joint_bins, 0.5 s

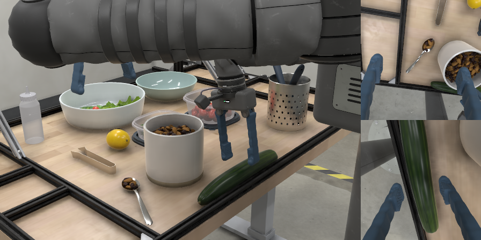R joints 57 22 -79 110 114 -123 37, 362 -26 69, -18 0 -98, 98 0 -18, 62. L joints 83 40 -72 95 134 -131 102, 555 208 270, 0 0 -100, 0 -100 0, 124. Camera -197 763 549, 64 -67 -38, -73 -69 -1

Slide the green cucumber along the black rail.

113 126 130 122 111 130 119 127 128 128 128 128 128 128 128 255
